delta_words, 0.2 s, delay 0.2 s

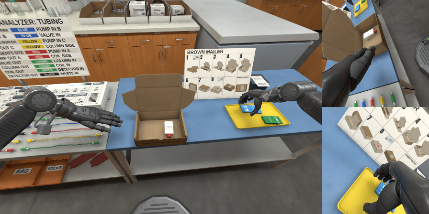R 440 496 448, -1 100 -1, -24 0 97, 68, tips 15 5 125, 21 88 126, 4 88 125, -12 89 122, -27 87 110. L -271 474 292, -9 100 -3, -94 -9 -32, 30, tips 55 -104 74, 26 -144 97, 4 -153 102, -18 -145 97, -39 -120 88. Base. Head -3 46. Camera 1397, 0 74 67, 100 0 0

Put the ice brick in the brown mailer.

R right 69 down 20 away 49 cw 13 open 1t500500500i500499500m500500500r500500500l499504499 L right 0 close 1t500500501i500500500m500501500r500500500l500498496 E499500
